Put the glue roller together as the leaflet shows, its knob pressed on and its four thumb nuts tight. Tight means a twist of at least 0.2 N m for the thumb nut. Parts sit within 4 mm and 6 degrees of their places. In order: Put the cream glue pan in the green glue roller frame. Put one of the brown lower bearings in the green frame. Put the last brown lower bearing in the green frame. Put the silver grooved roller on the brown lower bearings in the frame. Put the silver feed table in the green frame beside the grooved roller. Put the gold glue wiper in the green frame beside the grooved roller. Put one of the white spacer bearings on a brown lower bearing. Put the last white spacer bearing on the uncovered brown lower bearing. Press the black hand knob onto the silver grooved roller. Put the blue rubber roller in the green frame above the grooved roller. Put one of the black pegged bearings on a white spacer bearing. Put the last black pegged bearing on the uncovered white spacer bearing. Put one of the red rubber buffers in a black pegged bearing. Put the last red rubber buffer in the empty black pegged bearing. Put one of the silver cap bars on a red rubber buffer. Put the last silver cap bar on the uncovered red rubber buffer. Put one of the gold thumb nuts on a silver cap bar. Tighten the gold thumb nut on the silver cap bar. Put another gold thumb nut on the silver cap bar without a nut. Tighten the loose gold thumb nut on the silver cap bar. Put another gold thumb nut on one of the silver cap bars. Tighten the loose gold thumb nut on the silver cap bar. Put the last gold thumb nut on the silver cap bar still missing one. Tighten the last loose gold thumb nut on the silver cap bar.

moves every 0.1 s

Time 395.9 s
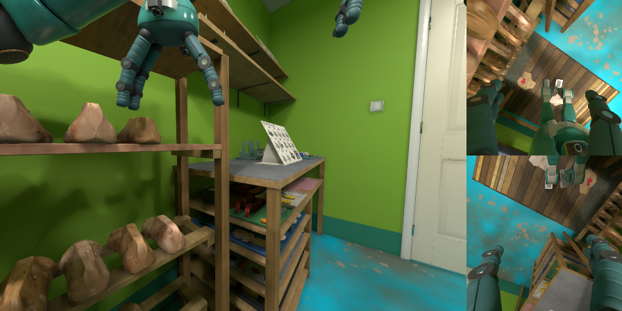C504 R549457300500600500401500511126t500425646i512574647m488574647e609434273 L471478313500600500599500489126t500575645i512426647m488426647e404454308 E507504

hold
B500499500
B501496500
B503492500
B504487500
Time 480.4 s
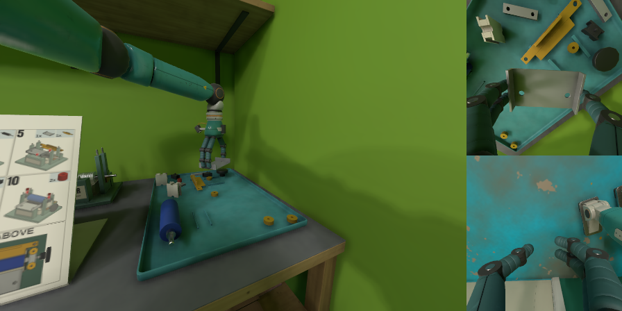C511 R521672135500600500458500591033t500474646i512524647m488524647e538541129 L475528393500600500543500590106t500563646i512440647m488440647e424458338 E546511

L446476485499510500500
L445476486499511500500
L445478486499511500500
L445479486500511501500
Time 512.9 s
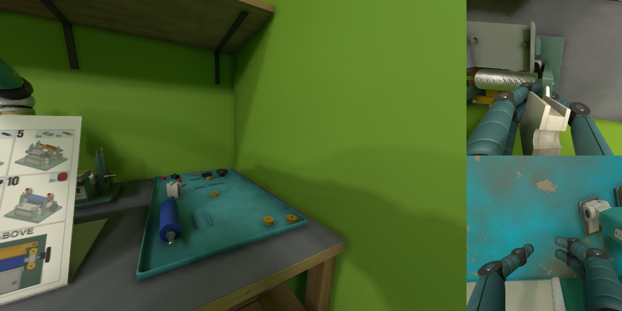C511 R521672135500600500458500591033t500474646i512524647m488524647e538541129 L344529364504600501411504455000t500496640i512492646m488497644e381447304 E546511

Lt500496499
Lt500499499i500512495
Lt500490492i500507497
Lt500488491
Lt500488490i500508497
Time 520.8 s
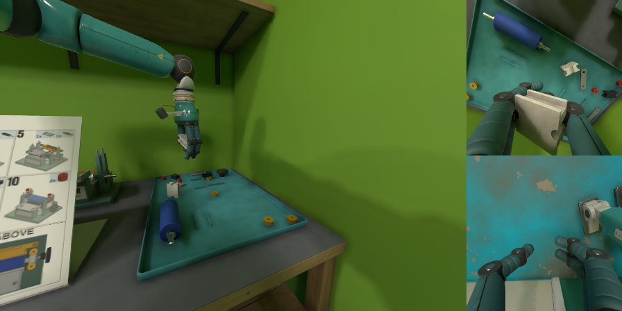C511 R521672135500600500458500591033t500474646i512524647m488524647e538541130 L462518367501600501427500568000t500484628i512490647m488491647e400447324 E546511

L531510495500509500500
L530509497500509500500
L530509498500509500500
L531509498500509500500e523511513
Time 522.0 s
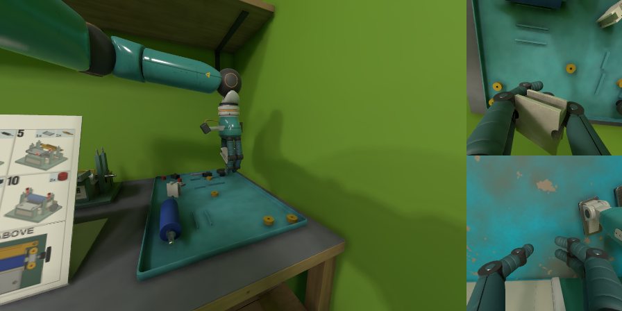C511 R522672135500600500458500591033t500474646i512524647m488524647e539541129 L492528363500600501454499589000t500483628i512490647m488491647e422460338 E546511

L514508498500503500500
L513512498
L510515498
L506516498
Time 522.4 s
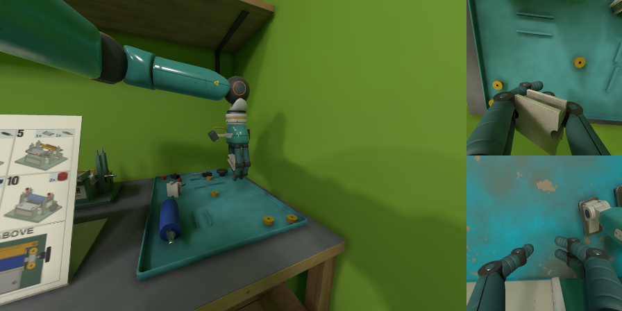C511 R521672134500600500458500591033t500474646i512524647m488524647e539541129 L497533363500600501456499590000t500484628i512490647m488491647e427463339 E546511

L503514499
L501509499
hold
L500500500
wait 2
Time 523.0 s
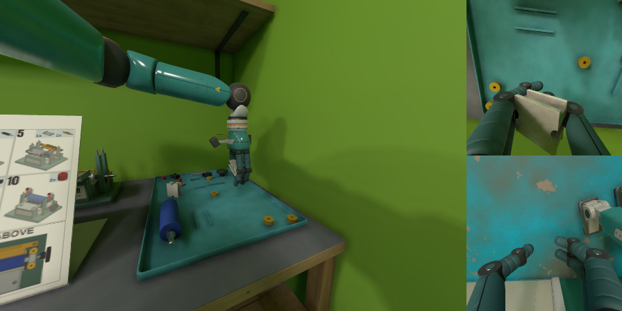C511 R521672135500600500458500591033t500474646i512524647m488524647e539541129 L498537362500600501455499590000t500483628i512490647m488491647e428465340 E546511

hold
hold
Le503493500
Le504488500
Le503485499
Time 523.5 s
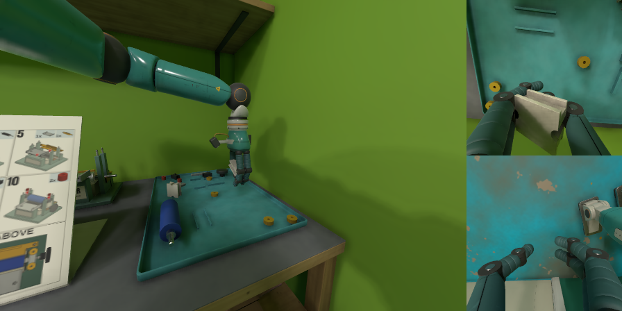C511 R521672135500600500458500591033t500474646i512524647m488524647e538541129 L498537362500600501455499590000t500484628i512490647m488491647e428462340 E546511

Le504486499
Le504487499
Le505490500
hold
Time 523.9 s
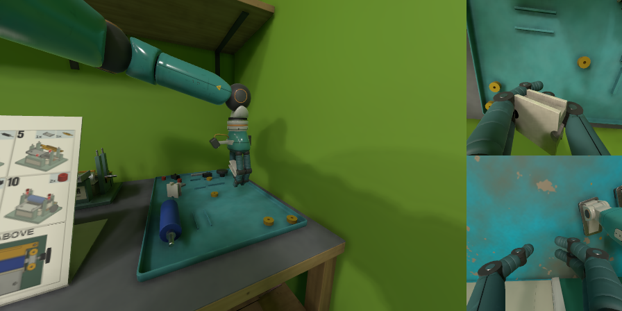C511 R521672134500600500458500591033t500474646i512524647m488524647e538541129 L498537362500600501455499590000t500483628i512490647m488491647e430457339 E546511

hold
hold
hold
hold
L500507500
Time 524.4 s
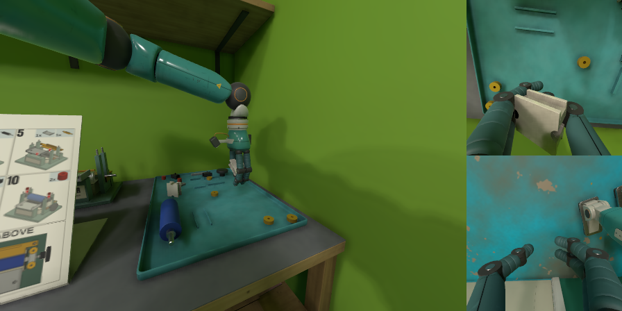C511 R521671135500600500458500591033t500474646i512524647m488524647e539540129 L498536362500600501455499590000t500483628i512490647m488491647e430456339 E546511

L500513500
L500518500
L501520500499500500500
L501521499
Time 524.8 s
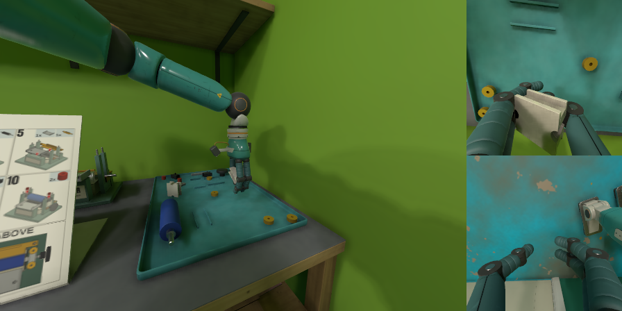C511 R521672135500600500458500591033t500474646i512524647m488524647e539540129 L498544362500600500455500590000t500483628i512490647m488491647e432459340 E546511

L501518500
L500513500
L500510499
L499509500
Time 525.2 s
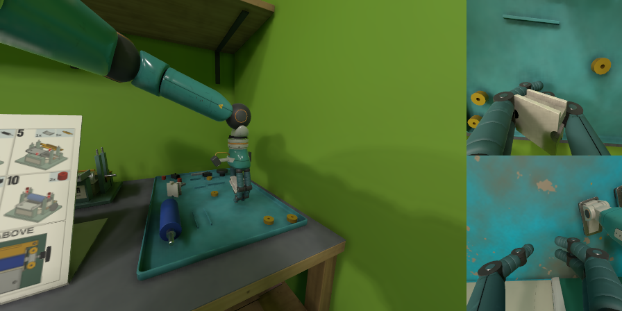C511 R521671135500600500458500591033t500474646i512524647m488524647e539540129 L498550362500600500455500590000t500483628i512490647m488491647e433462341 E546511

L499508501
hold
L500501500
hold
hold
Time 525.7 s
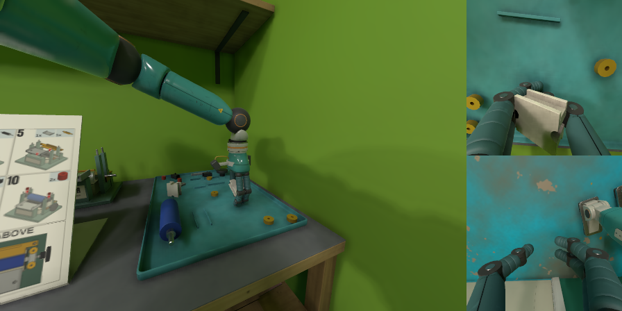C511 R521672135500600500458500591033t500474646i512524647m488524647e539540129 L498552362500600500455500590000t500483628i512490647m488491647e433463341 E546511

Lt500511510i500496499m500496499
hold
Lt500511510
Lt500512509i500496499m500495500
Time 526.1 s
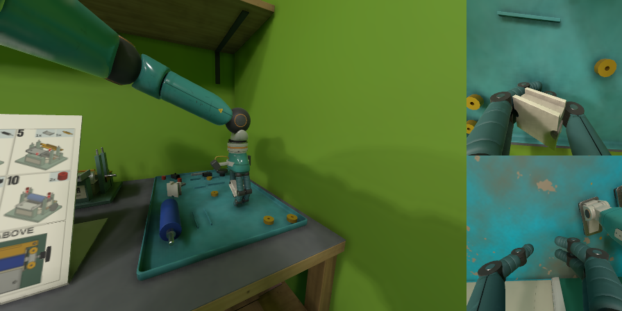C511 R521671135500600500458500591033t500474646i512524647m488524647e539540129 L498552362500600500455500590000t500487632i512488646m488489645e433463341 E546511

Lt500507504i500495500m500494500
Lt500505502i500494501
Lt500505501i500493501m500493501
Lt500506502i500492501m500492501
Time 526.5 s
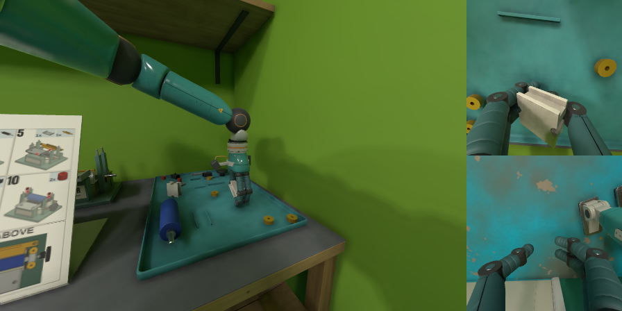C511 R521671135500600500458500591033t500474646i512524647m488524647e539540129 L498552362500600500455500590000t500490632i512484646m488484645e433463341 E546511

Li500493501m500492501
Li500493501m500493501
Lt500502500i500493501m500493501
Li500493501m500493501
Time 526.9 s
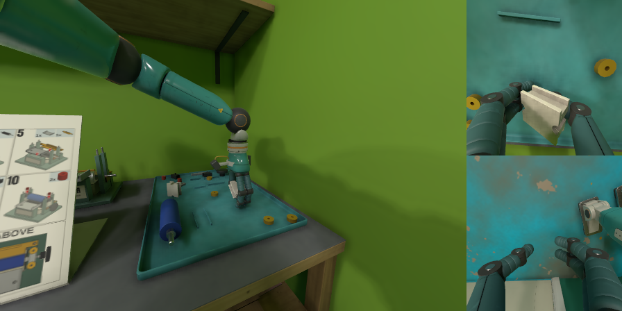C511 R521671135500600500458500591033t500474646i512524647m488524647e539540129 L498552362500600500455500590002t500494635i512475647m488475646e433463341 E546511

Lt500502501i500494500m500493500
Lt500499502m500494500
Lt500495500i500497500
Lt500497500
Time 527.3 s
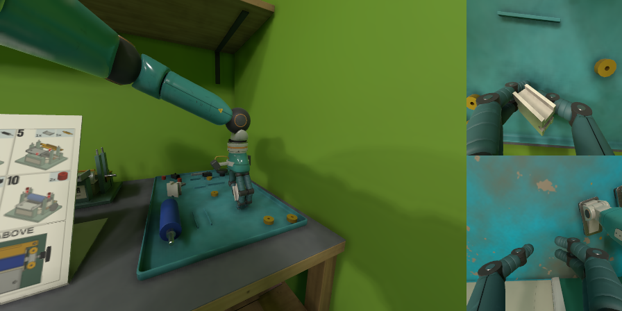C511 R521671135500600500458500591033t500474646i512524647m488524647e539540129 L498552362500600500455500590007t500493636i512470647m488469647e433463341 E546511

Lt500499501
Lt500499501i500492500m500491500
Li500490501m500490501
Lt500502502i500490501m500490501
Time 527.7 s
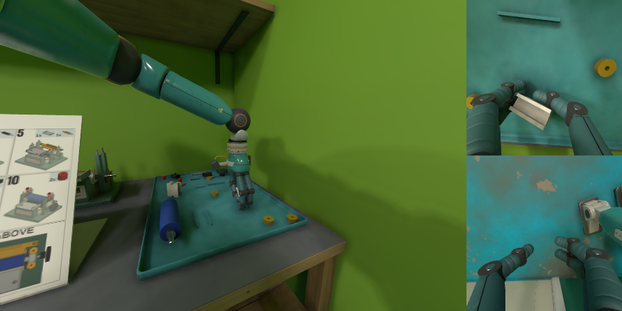C511 R521672135500600500458500591033t500474646i512524647m488524647e539540129 L498552362500600500455500590014t500492637i512462648m488461647e433463341 E546511

Lt500504502i500490500m500490500
Lt500502500i500491500m500490500
Lt500501499i500492499m500491499
Lt500499499i500493499
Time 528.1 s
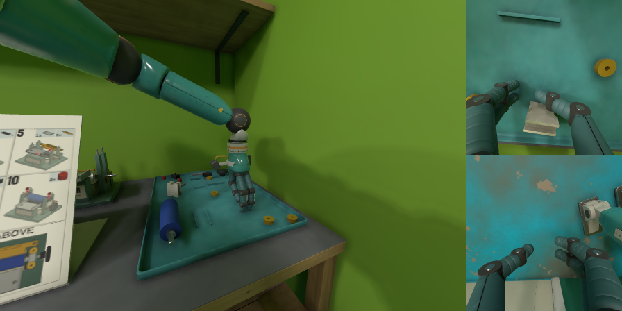C511 R521672135500600500458500591033t500474646i512524647m488524647e539540129 L498552362500600500455500590027t500495638i512452648m488450647e433463341 E546511

Lt500497497i500495499
Lm500498500
hold
Li500499500
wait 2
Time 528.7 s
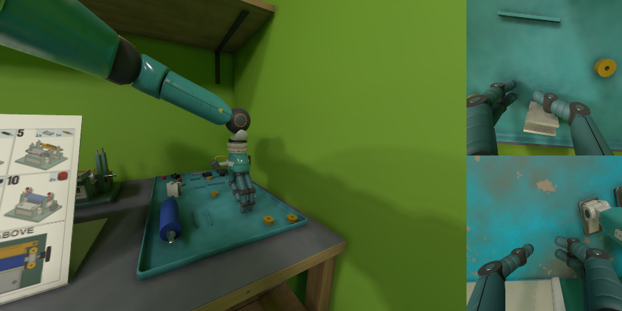C511 R521672135500600500458500591033t500474646i512524647m488524647e539540129 L498552362500600500455500590027t500492635i512448647m488447647e433463341 E546511

L499491500t500520508i500504500m500505500
L499482501t500534510i500511500m500511500
L500475501m500511500
L501475500500501500500i500511500m500512500
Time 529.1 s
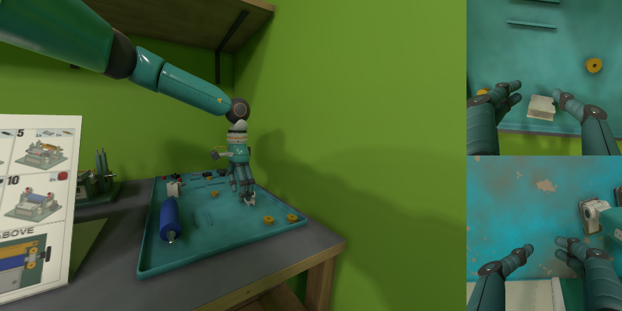C511 R521672135500600500458500591033t500474646i512524647m488524647e539540129 L498544363500600500456500590048t500522645i512458647m488457647e432460340 E546511

L502480502498509500500i500511500m500512500
L503487505495519499500i500512500m500512500
L504492507492529496500i500512500m500512500e506500501
L504496508491536494500t500496499i500502499m500502499
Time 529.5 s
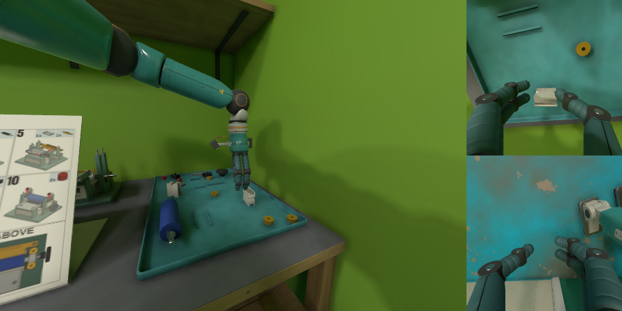C511 R522672135500600500458500591033t500474646i512524647m488524647e539541129 L499539365503600491487509599038t500526645i512471647m488471647e432459340 E546511

L504497509491539492500t500488497i500507498m500507498
L504498508491541490500t500498500i500503500m500502500
L505497509492541488500t500494499i500509499m500509499
L505497510492540487500t500507502i500502501m500502501
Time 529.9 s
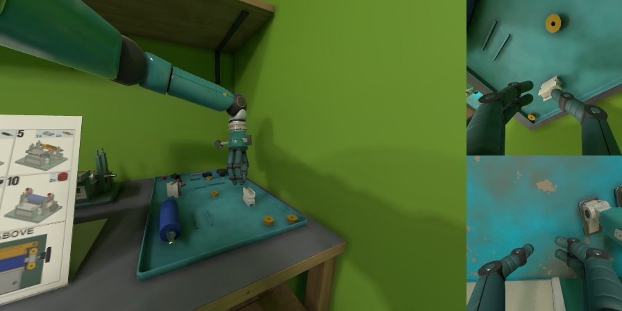C511 R521672134500600500458500591033t500474646i512524647m488524647e538541129 L501538368508596475547519586025t500519644i512477646m488476646e436463341 E546511

L505497510493540485500
L505498509494539484500
L504500507494536483500i500499500
L504502505495532484500
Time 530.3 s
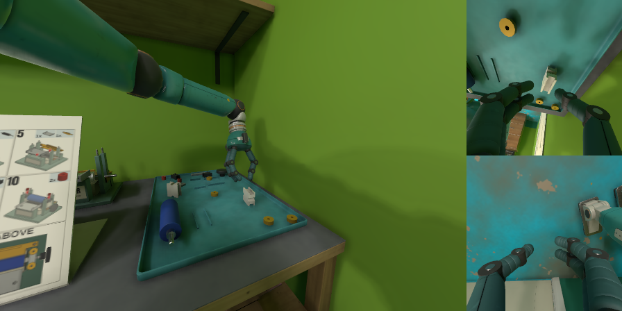C511 R521672134500600500458500591033t500474646i512524647m488524647e538541129 L503537371513591459589508546032t500525646i512476647m488476647e444470342 E546511

L504506504497522488500
L505512501498512493500
L504516497499505497500
L503517493
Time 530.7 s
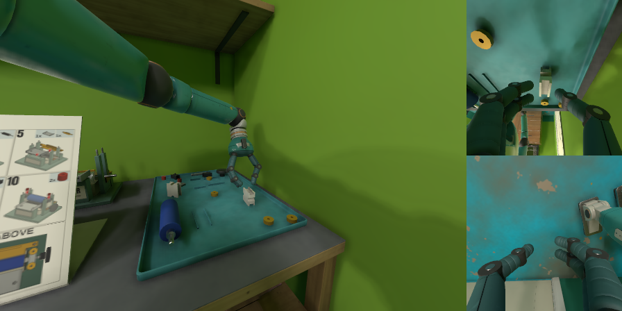C511 R521672134500600500458500591033t500474646i512524647m488524647e538541129 L505542371514588455595500530033t500525646i512475647m488476647e449475342 E546511

L502518493
L502518494501500500500
L501515495
L501510496
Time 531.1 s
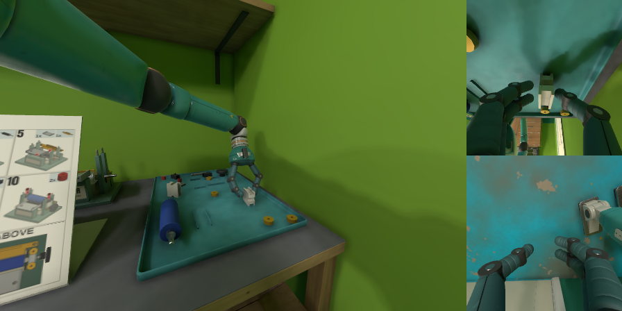C511 R521672134500600500458500591033t500474646i512524647m488524647e538541129 L506549368514588455595500530033t500525646i512475647m488476647e448478341 E546511

hold
hold
L500500500
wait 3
Lt500495500i500505500m500505500
hold
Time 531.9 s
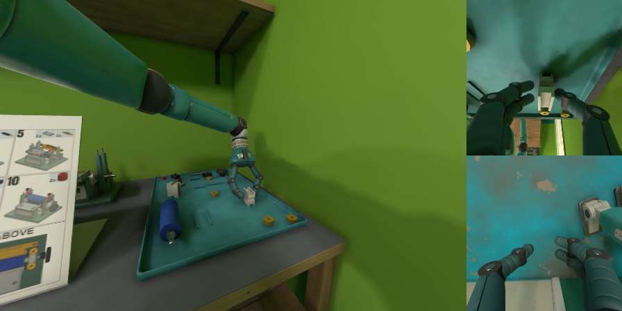C511 R521672134500600500458500591033t500474646i512524647m488524647e538541129 L506550368514588455595500530028t500523646i512477647m488478647e448479341 E546511

Lt500495500i500505500m500505500
Lt500495500i500505500m500505500
Lt500495500i500505500m500505500
Lt500495500i500505500m500505500
Lt500495498i500504499m500504499
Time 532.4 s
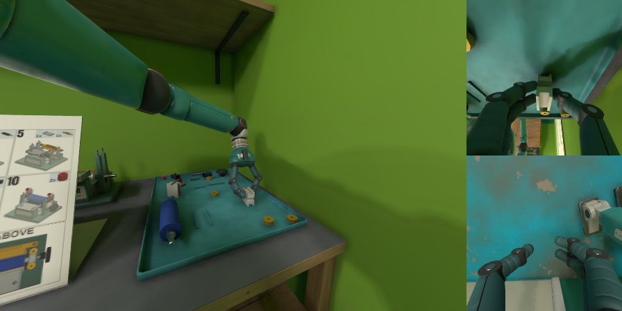C511 R521672135500600500458500591033t500474646i512524647m488524647e538541129 L506550368514588455595500530019t500518646i512482647m488483647e448479341 E546511

Lt500483492i500512495m500513495
Lt500473486i500520491m500521491
Lt500471484i500523489m500523489
Lt500471484i500524489m500524489
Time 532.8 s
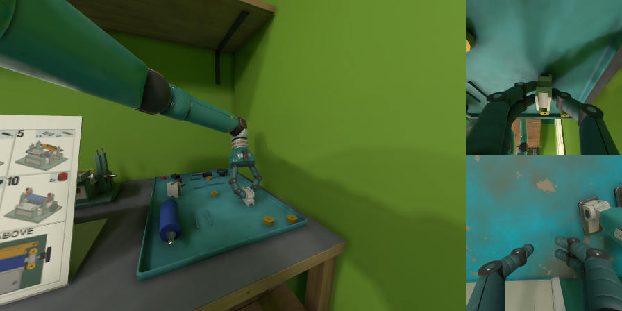C511 R521672135500600500458500591033t500474646i512524647m488524647e538541129 L506550368514588455595500530015t500516645i512484646m488484647e448479341 E546511

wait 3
L500497500
L500490499
L501483498
L502478496
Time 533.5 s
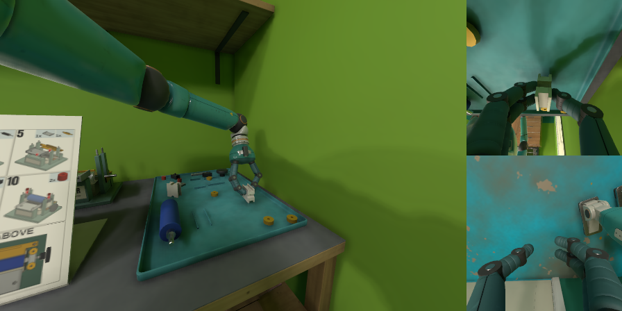C511 R521672135500600500458500591033t500474646i512524647m488524647e538541129 L506546367514588455595500530015t500516645i512484646m488484647e447477342 E546511

L503478495
L502480496
L501486497
hold
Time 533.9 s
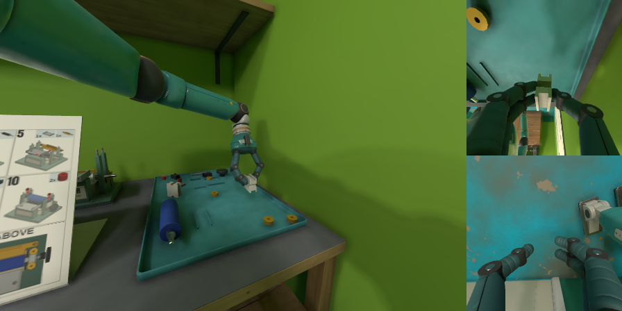C511 R521672135500600500458500591033t500474646i512524647m488524647e538541129 L507538366514589456595500530015t500516645i512484646m488484647e445473342 E546511

hold
hold
L500500500
L500500500501500500500
L500499499507500503500e495489500
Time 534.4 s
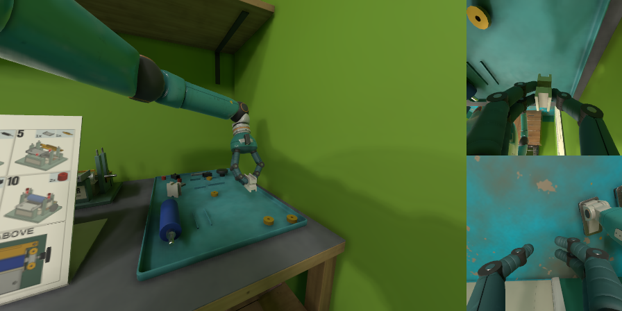C511 R521672134500600500458500591033t500474646i512524647m488524647e538541129 L507537365514589456595500530015t500516645i512484646m488484647e445472342 E546511

L501497499516500506500
L501494498526500509500
L500495496533500511500
L500495496538500513500
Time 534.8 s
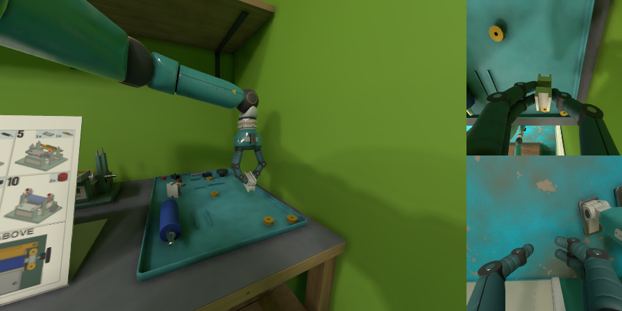C511 R521672135500600500458500591033t500474646i512524647m488524647e538541129 L507536365501600490595502530015t500516645i512484646m488484647e439463341 E546511

L500496497540500514500
L501497498541501514500
L501499498542501514500
L501501498542500514500
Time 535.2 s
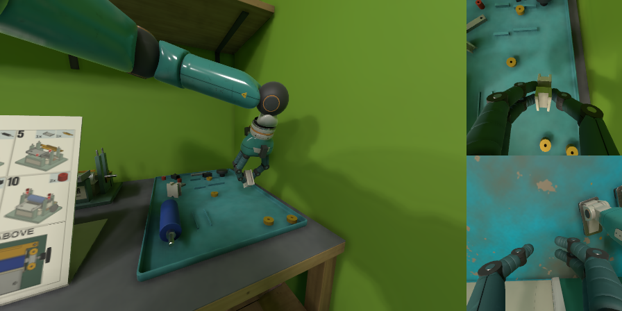C511 R521672134500600500458500591033t500474646i512524647m488524647e538541130 L506535366481585549595503531015t500516645i512484646m488484647e447460341 E546511

L500503499540500513500
L499511501532500510500e541521495
L498518502521500506500e532518494
L497520502511500503500e523511495
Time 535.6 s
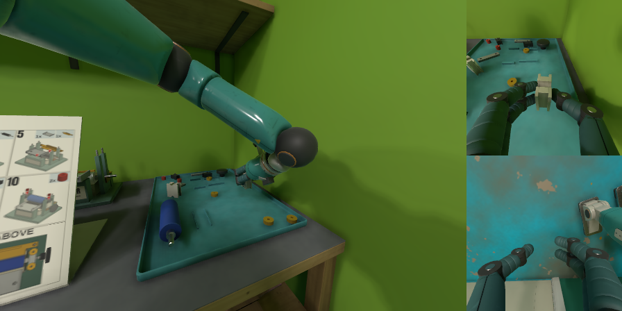C511 R521672135500600500458500591033t500474646i512524647m488524647e538541130 L506537366471553580595503532015t500516645i512484646m488484647e464468340 E546511

L498521500e516505496
L500518500e512503497
L501515500e509503497
L500514501
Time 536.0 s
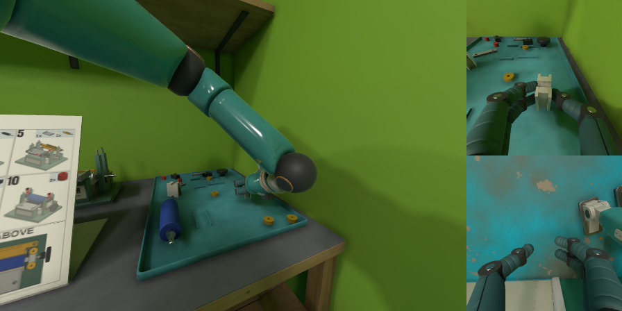C511 R521672134500600500458500591033t500474646i512524647m488524647e539541129 L506546367470547583595502532015t500516645i512484646m488484647e470470338 E546511

L499512501t500472485m500525488
L499508500
hold
hold
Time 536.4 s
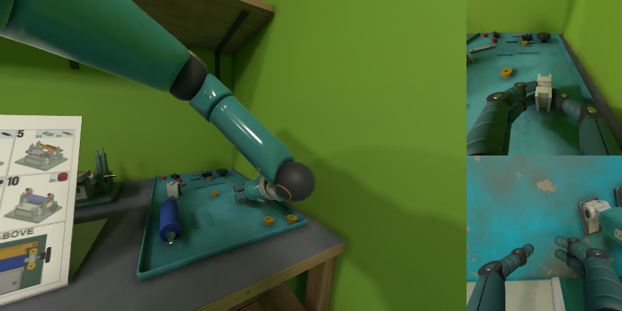C511 R521672135500600500458500591033t500474646i512524647m488524647e538541129 L505550367470547583595502532015t500516645i512484646m488484646e471472338 E546511

L500500500
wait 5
L500501501t500485494i500512495m500513495
Lt500499500i500501500m500501500
L500500500t500501500i500499500m500499500
Lt500502500i500498500m500498500
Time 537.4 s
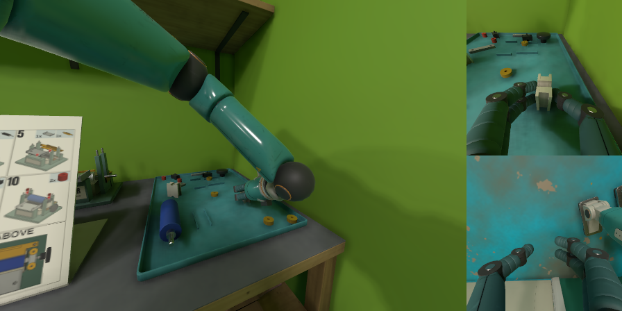C511 R521672134500600500458500591033t500474646i512524647m488524647e538541129 L505550367470547583595502532019t500518646i512482647m488482647e470472338 E546511

Lt500503500i500497500m500497500
Lt500508500i500492500m500492500
Lt500509500m500492500
Lt500506500
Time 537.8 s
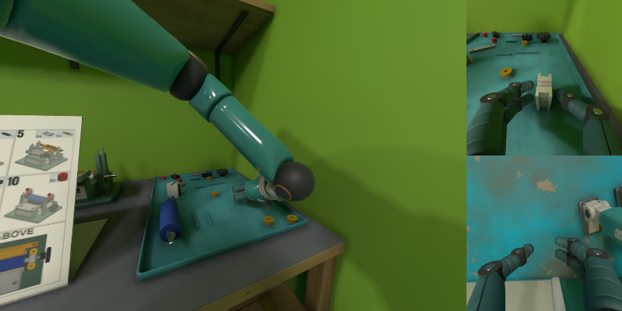C511 R521672134500600500458500591033t500474646i512524647m488524647e538541129 L505550367470547583595502532032t500525646i512476647m488476647e470472338 E546511

hold
hold
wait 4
L500497497
L501491493
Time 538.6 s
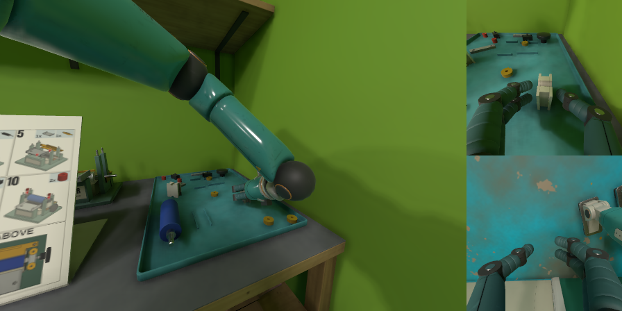C511 R521672134500600500458500591033t500474646i512524647m488524647e538541129 L505549366471547583595502532037t500527646i512474647m488473647e470472338 E546511

L502485491500499501500
L502481492e503486499
L500478496497500499500e497478501
L498475503492500497500
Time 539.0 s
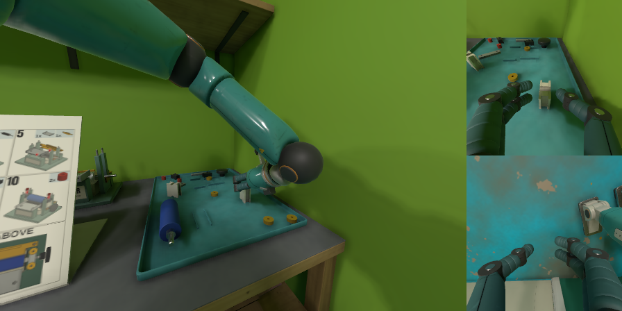C511 R521672135500600500458500591033t500474646i512524647m488524647e538541129 L506541364470549582595503533037t500527646i512474647m488473647e470465338 E546511

L496479507483499494500
L496487508472499490500
L497494508464500488500
L498497508461500486500
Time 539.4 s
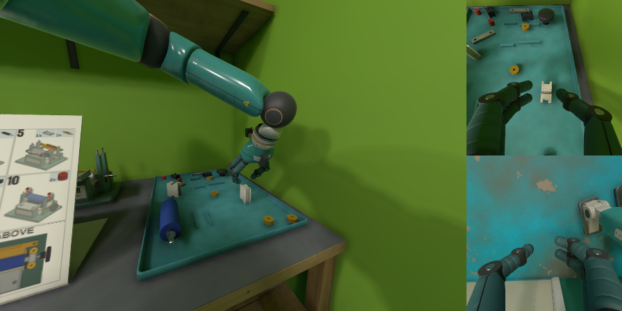C511 R522672135500600500458500591033t500474646i512524647m488524647e539540129 L505535366480584551595503532037t500527646i512474647m488473647e452455341 E546511

L498499509462500486500
L497501509466500487500
L498501508472500489500
L499501506480500492500
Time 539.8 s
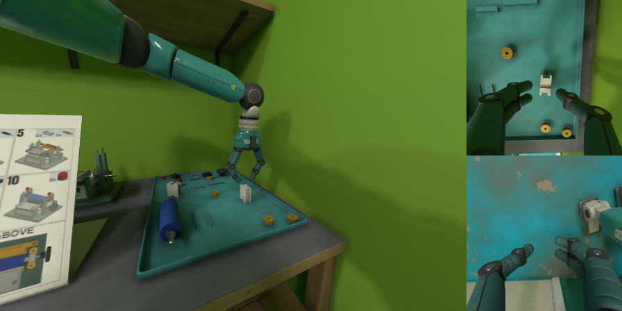C511 R521672134500600500458500591033t500474646i512524647m488524647e539540129 L504536369497600507595500532037t500527646i512474647m488473647e439455341 E546511

L500501503488500495500
hold
hold
hold
hold
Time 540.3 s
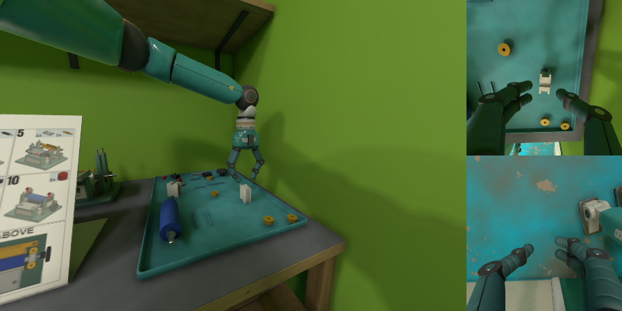C511 R521672135500600500458500591033t500474646i512524647m488524647e539540129 L504536369500600500595500532037t500527646i512474647m488473647e438457341 E546511

L501508501500501500500t500497499i500502499m500503499
L501516501499502501500t500493498i500505498m500506498e508504501
L500520501499502501500t500497499i500502499m500503499
L500519501t500495499i500505499m500505499
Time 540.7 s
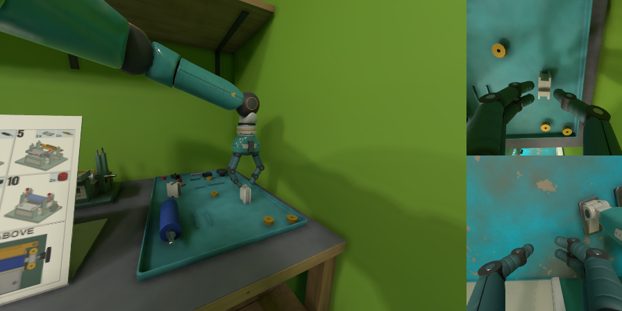C511 R522672135500600500458500591033t500474646i512524647m488524647e538541129 L505542370500600499595501530029t500523644i512477645m488477646e441458341 E546511

L498518500t500503501i500499501m500499501
L499512500t500503501
L500506500
L500502500
